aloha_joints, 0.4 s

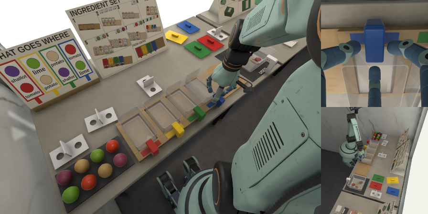R joints 39 -4 127 9 50 -112, 248 -199 57, 0 1 -100, 39 92 1, 40, tips 0 -29 147, 24 14 147, -23 13 147. Torso joints 180. Base. Head -29 57. Camera 40 176 528, 47 -26 -84, -48 -88 0
[0.678, -0.077, 2.215, 0.160, 0.870, -1.947, 0.28, 0.000, -0.029, 0.147, 0.024, 0.014, 0.147, -0.023, 0.013, 0.147, 0.180, 0.000, 0.000, 0.000, -0.501, 1.001]

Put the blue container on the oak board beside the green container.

[0.687, -0.089, 2.230, 0.161, 0.859, -1.965, 0.18, 0.000, -0.021, 0.146, 0.017, 0.010, 0.147, -0.017, 0.011, 0.146, 0.180, 0.000, 0.000, 0.000, -0.500, 1.000]
